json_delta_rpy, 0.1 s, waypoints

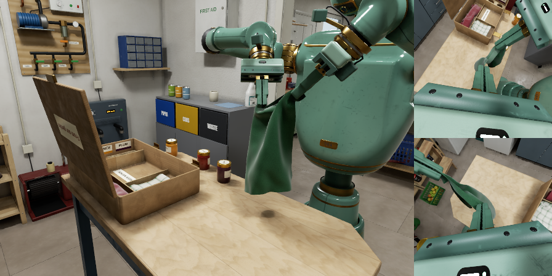R 473 -59 324, 45 40 -80, 66 -75 -1, 2. L 489 48 363, 16 -64 -75, -97 -24 0, 2. Base. Camera 1045 343 438, -65 -70 -30, -73 68 1

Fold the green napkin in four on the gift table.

{"right": {"position": {"x": 1.2, "y": -1.0, "z": -1.6}, "rotation": {"roll": -1.0, "pitch": 0.7, "yaw": -0.7}, "grip": 0.25}, "left": {"position": {"x": 0.9, "y": 0.5, "z": 0.0}, "rotation": {"roll": -0.2, "pitch": -0.2, "yaw": 0.1}, "grip": 0.00}, "base": {"forward": -0.1, "left": 0.4, "turn_left": 0.0}}
